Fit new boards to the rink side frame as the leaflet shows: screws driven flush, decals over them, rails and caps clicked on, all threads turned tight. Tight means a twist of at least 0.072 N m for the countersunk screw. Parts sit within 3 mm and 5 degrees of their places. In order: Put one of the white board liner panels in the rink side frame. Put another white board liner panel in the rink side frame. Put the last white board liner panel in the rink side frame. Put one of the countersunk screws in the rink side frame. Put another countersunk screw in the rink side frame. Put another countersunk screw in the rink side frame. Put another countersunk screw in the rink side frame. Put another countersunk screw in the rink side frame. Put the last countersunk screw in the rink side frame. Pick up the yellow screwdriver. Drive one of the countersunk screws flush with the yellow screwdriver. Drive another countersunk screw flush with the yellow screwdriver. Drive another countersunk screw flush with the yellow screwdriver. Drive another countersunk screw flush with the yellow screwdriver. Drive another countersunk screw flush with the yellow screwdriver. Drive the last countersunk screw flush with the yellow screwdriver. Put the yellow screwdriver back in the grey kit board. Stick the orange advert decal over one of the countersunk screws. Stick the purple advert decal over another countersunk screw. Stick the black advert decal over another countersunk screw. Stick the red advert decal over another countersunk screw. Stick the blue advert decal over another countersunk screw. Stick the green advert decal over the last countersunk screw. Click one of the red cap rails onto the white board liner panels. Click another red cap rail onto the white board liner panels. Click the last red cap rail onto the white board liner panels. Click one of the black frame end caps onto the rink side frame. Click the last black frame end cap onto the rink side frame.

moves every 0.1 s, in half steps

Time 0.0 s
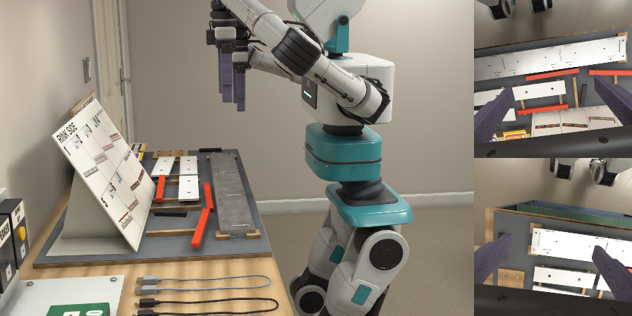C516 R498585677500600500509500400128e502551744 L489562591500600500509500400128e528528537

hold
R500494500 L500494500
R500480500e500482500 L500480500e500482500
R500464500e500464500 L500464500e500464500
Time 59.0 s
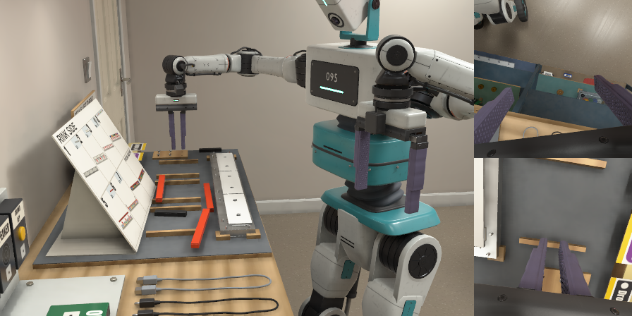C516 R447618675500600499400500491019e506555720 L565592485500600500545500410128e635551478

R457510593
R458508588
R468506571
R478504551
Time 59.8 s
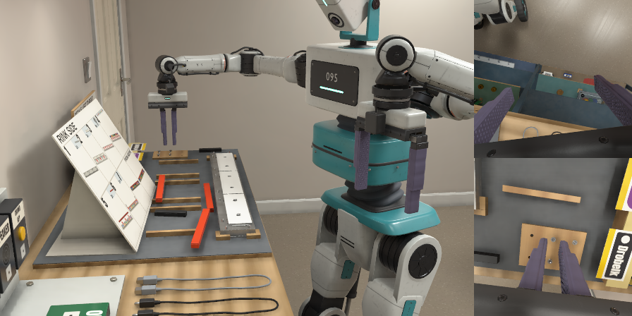C516 R438620694500600500400500491019e508555722 L565592485500600500545500410128e635551478

R500524500
R498544499
R498544499
R500532500
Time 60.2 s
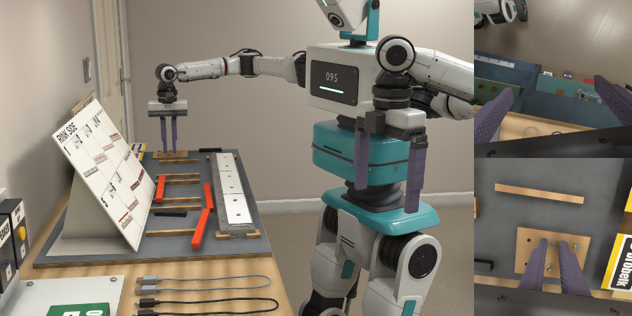C516 R438628694500600500400500491019e508555721 L565592485500600500545500410128e635551478

R500518500
hold
hold
R500498500500500500495
hold
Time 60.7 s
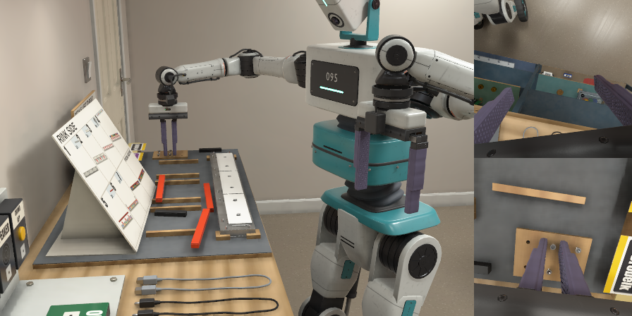C516 R438629694500600500400500491019e508556721 L565592485500600500545500410128e635551478

hold
hold
R500500500500500500496
hold
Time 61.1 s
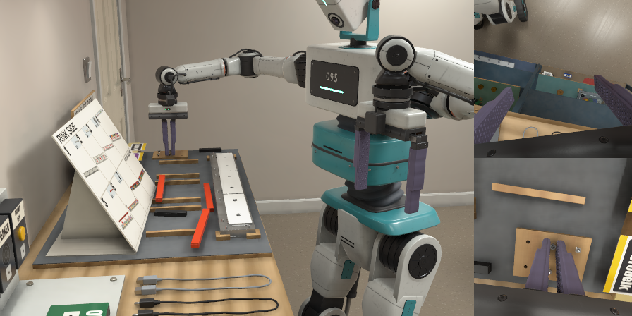C516 R438629694500600500400500491010e508556721 L565592485500600500545500410128e635551478

R500500500500500500497
hold
R500498500
R500480500
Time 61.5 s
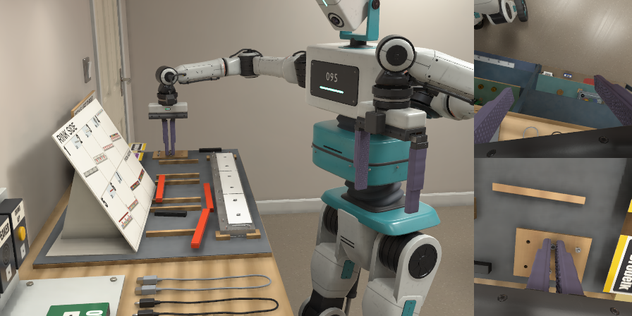C516 R438628694500600500400500491008e508556721 L565592485500600500545500410128e635551478

R500462500500500500497
R500458500500500500504
R500464500
R500480500
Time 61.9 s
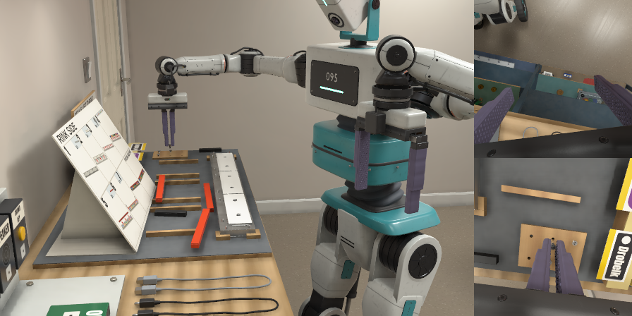C516 R438621694500600500400500491008e508555722 L565592485500600500545500410128e635551478

hold
R500500500
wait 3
R514500473
R530500445
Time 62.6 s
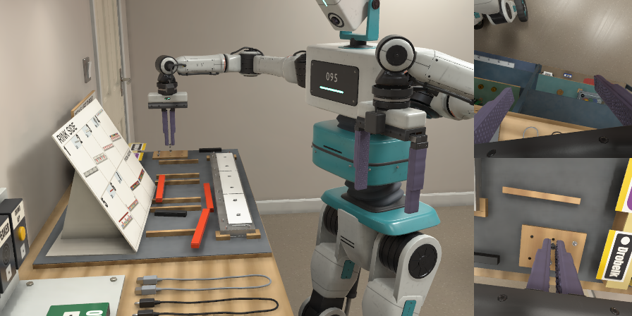C516 R439620692500600500400500491008e508555722 L565592485500600500545500410128e635551478

R543498425
R548496414
R551498411
R552498409500500497500
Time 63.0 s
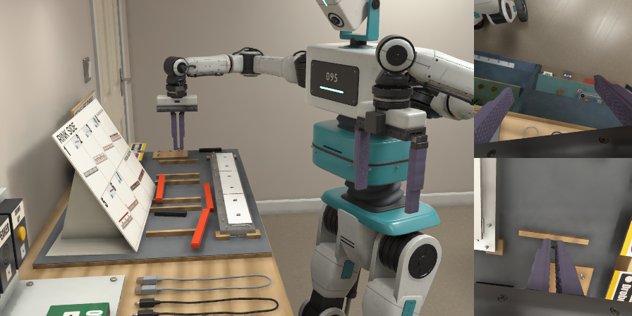C516 R448619677499600500400499491008e508555721 L565592485500600500545500410128e635551478

R552498409
R550498408
R552498409
R552498409
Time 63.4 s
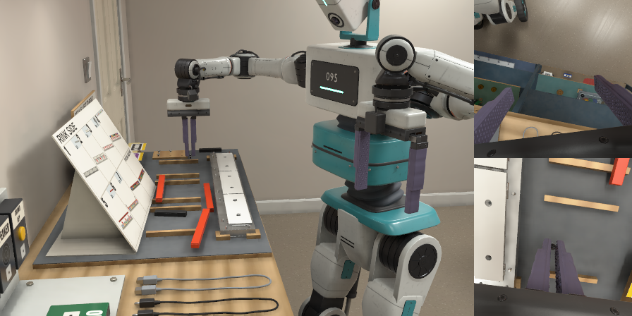C516 R460619654500600501400500491008e502557717 L565592485500600500545500410128e635551478

R549498409e456504458
R549498409e454500454
R552496409e453506446
R552496409e452512437
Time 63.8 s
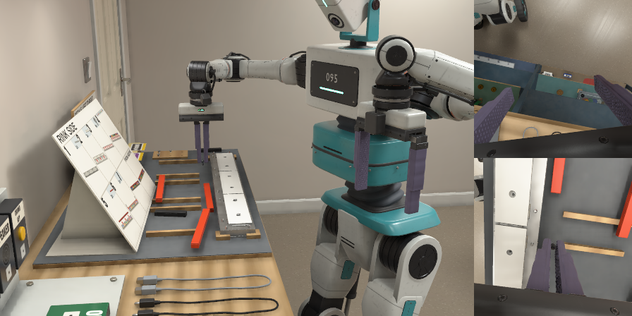C516 R471618634500600501400500491008e492558706 L565592485500600500545500410128e635551478

R551498411e452510427
R549498409e453508421
R550498408e457508414
R551498411e462506413
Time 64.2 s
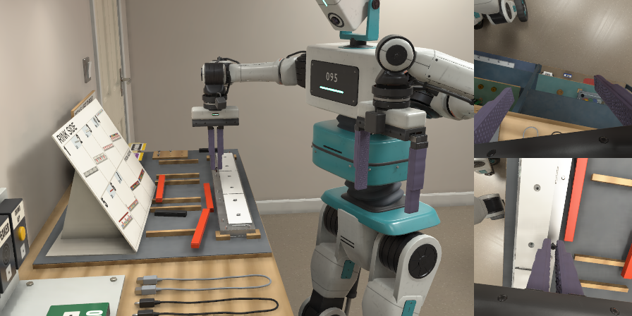C516 R482618615500600501400500491008e481560689 L565592485500600500545500410128e635551478

R548500414e469504410
R545504421
R530518445
R516530472
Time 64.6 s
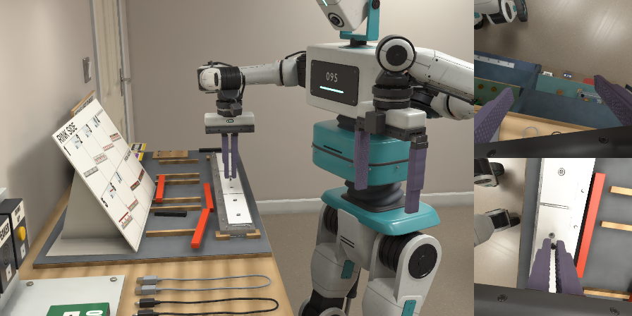C516 R492619599500600501400500491008e476561671 L565592485500600500545500410128e635551478

R504522491
hold
hold
hold
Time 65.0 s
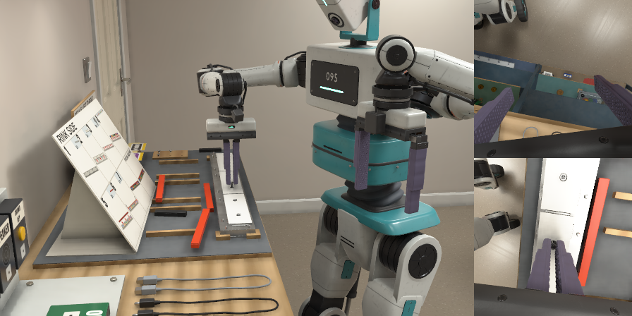C516 R492622597500600500400500491008e476563670 L565592485500600500545500410128e635551478

R500506500
R500510500
R500512500
R500512500
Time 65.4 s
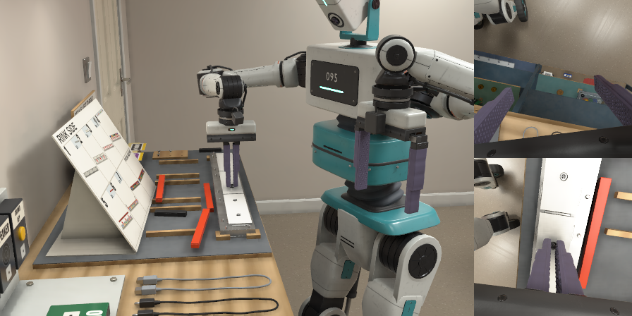C516 R492624597500600500400500491008e476564670 L565592485500600500545500410128e635551478

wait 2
R500500500
hold
R500500500502500501514
R500500500502500501508
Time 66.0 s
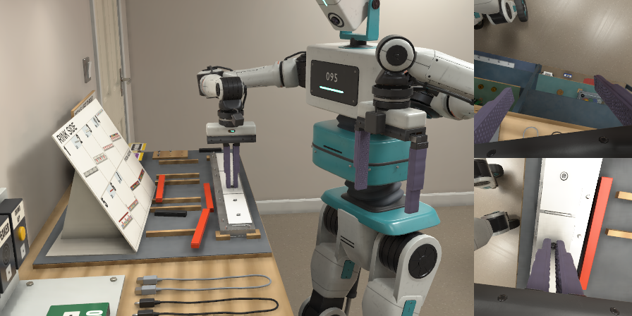C516 R492625597500600500400500491008e476564670 L565592485500600500545500410128e635551478

hold
hold
hold
hold
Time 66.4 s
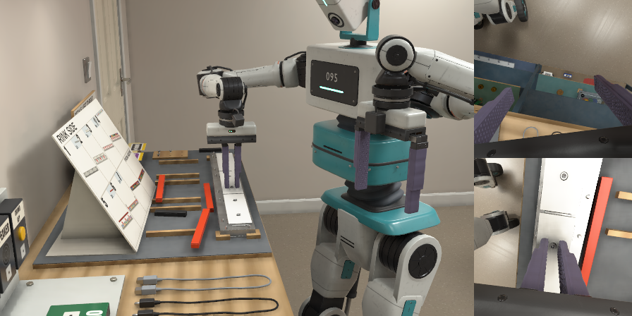C516 R492625597500600501400500491016e476564670 L565592485500600500545500410128e635551478

R498498503
R491484516
R482472534500500500503
R471474560
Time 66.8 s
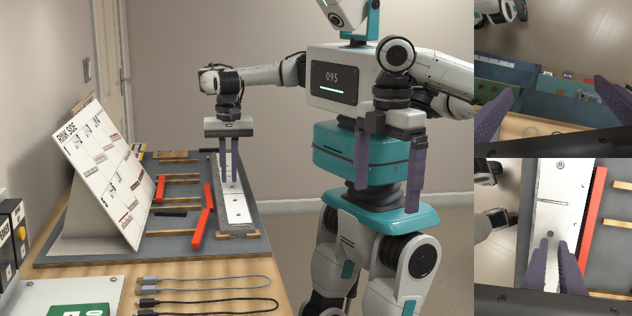C516 R489621603500600500400500491016e477562674 L565592485500600500545500410128e635551478

R460482582
R455486591
R453488592500500500500
R454488590
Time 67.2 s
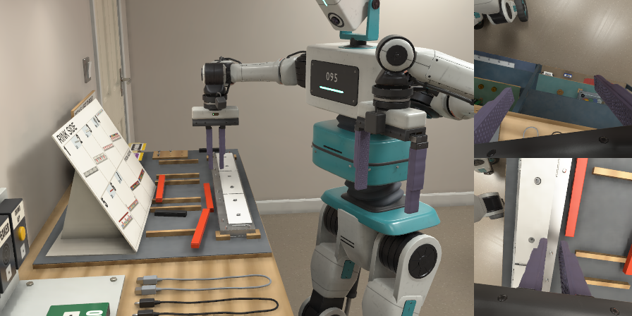C516 R480618622500600500400500491019e484560694 L565592485500600500545500410128e635551478

R454488590
R453488592
R453488592
R455490591
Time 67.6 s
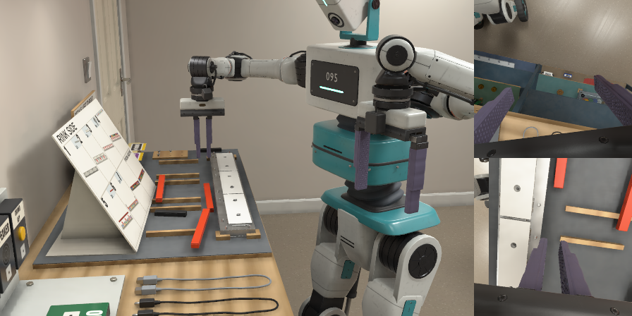C516 R469615642500600500400500491019e495557710 L565592485500600500545500410128e635551478

R455494591
R454498590
R453502592
R453506592
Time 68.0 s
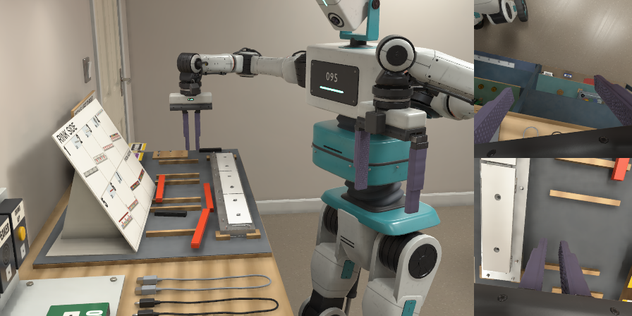C516 R459615662500600500400500491019e505555719 L565592485500600500545500410128e635551478

R454510590
R454510590
R453510592
R454510590
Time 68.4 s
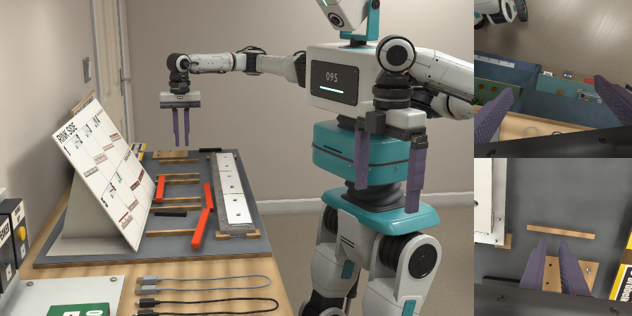C516 R449617682500600500400500491019e511554723 L565592485500600500545500410128e635551478

R454510590
R454510590
R456510584
R466508567
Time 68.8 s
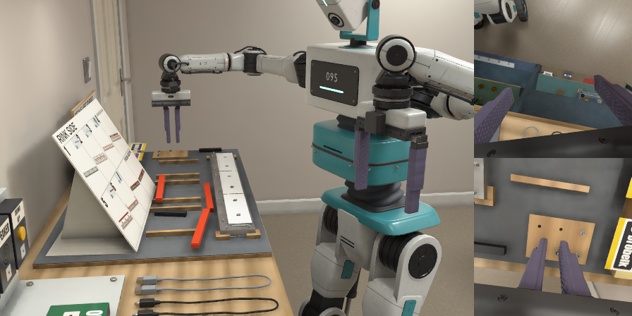C516 R440620701500600500400500491019e511554724 L565592485500600500545500410128e635551478

R476506547
R485502524
hold
R500500500
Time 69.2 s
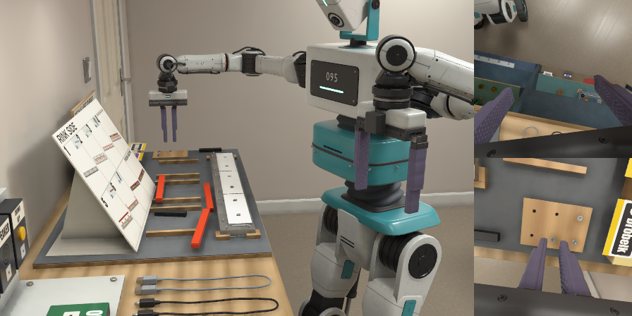C516 R437620705500600500400500491019e510555723 L565592485500600500545500410128e635551478

hold
R500504500
R500522500
R500542500
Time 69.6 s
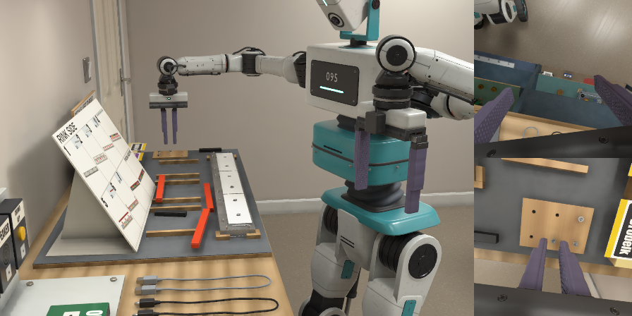C516 R437622705500600501400500491019e510555723 L565592485500600500545500410128e635551478

R500544500
R498532499
R498516499
R500504500
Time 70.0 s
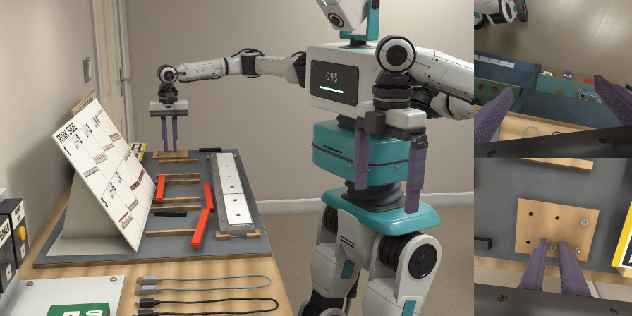C516 R437629705500600501400500491019e510556723 L565592485500600500545500410128e635551478

hold
R500500500498500499495
hold
hold
R500500500500500500495
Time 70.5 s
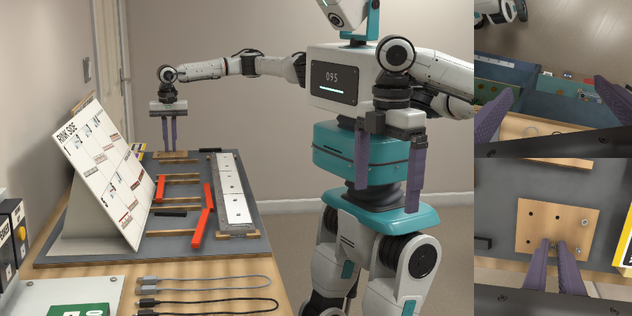C516 R437629705500600500400500491014e510556723 L565592485500600500545500410128e635551478

hold
R500500500500500500497
hold
hold
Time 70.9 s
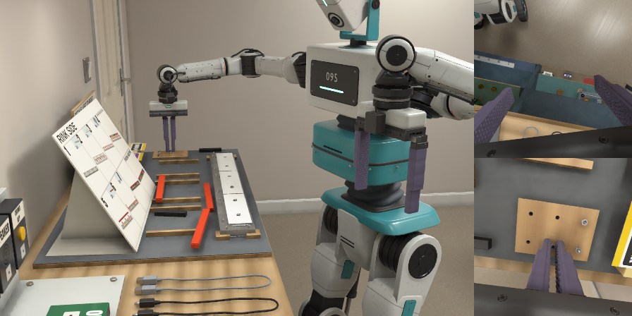C516 R437629705500600500400500491008e510556723 L565592485500600500545500410128e635551478

R500496500
R500480500
R500462500
R500458500
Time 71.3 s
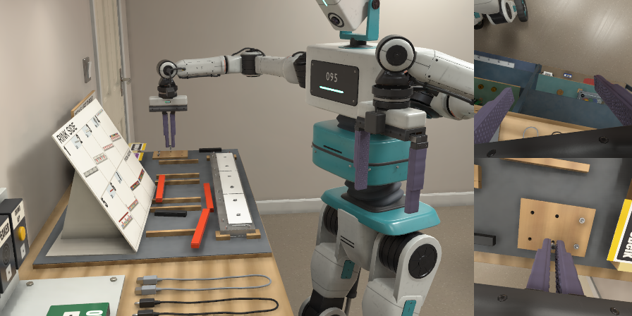C516 R437624705500600500400500491008e510555723 L565592485500600500545500410128e635551478

R500464500
R500480500
hold
hold
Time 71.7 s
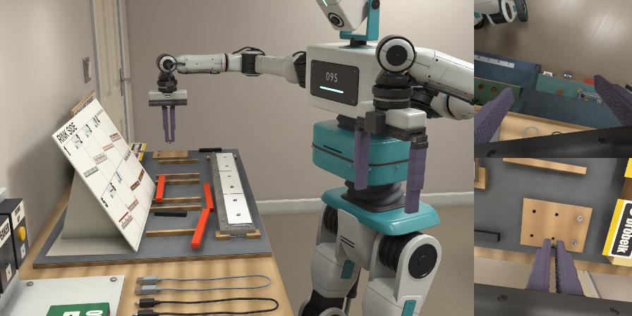C516 R437620705500600500400500491008e510555723 L565592485500600500545500410128e635551478

R516500475
R533498448
R548496428
R553498417
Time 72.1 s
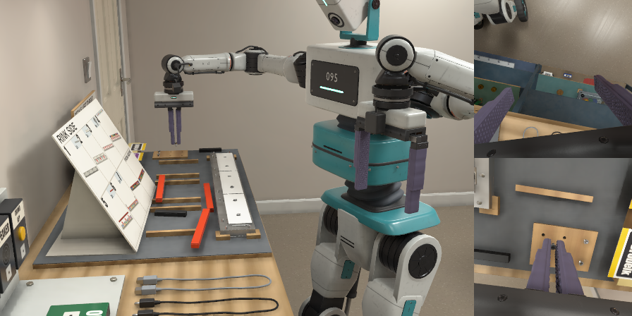C516 R445620693500600500400500491008e512554724 L565592485500600500545500410128e635551478

R555498414
R555498411
R555498411
R555498411
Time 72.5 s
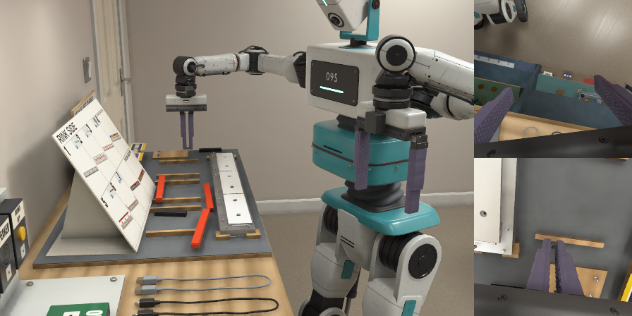C516 R455619676500600500400500491008e513554725 L565592485500600500545500410128e635551478

R557498413
R557498413
R555498411
R554496413
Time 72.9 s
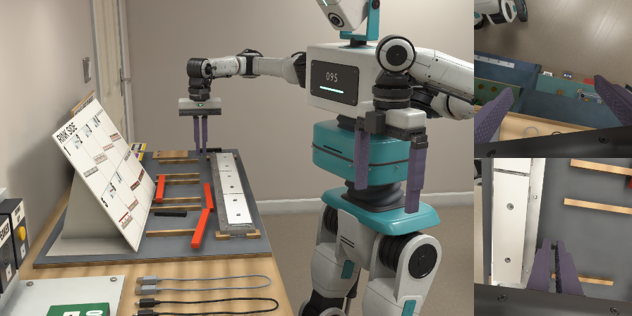C516 R469619655500600500400500491008e507556721 L565592485500600500545500410128e635551478

R554496413500500500500e453514463
R555498411e447514454
R555498411e445518447
R555498414e443516436
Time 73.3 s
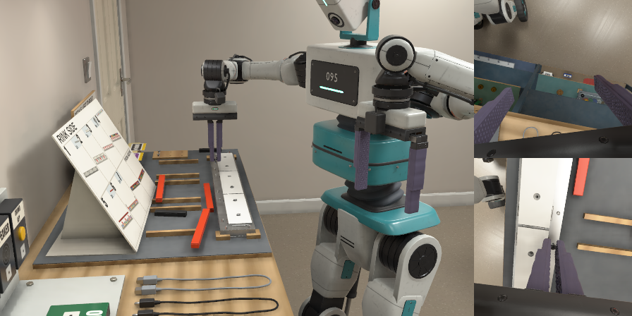C516 R481618636499600501400499491008e496560711 L565592485500600500545500410128e635551478

R553498417
R548504424
R533518448
R517530473
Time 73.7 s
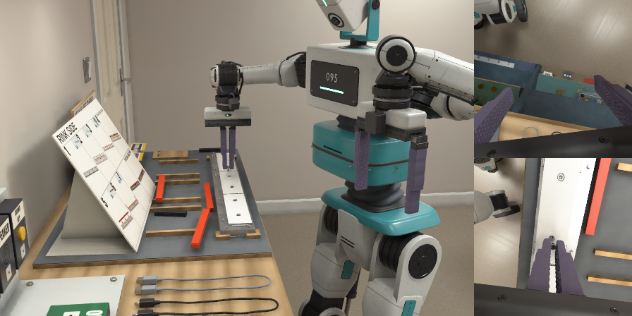C516 R490620622500600501400500491008e486563697 L565592485500600500545500410128e635551478

R506522492
R501508498
hold
hold
R500504500
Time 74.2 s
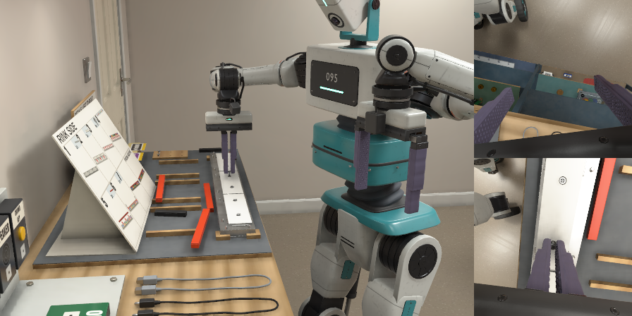C516 R490622622500600500400500491008e485565696 L565592485500600500545500410128e635551478

R500510500
R500514500
R500512500
R500506500
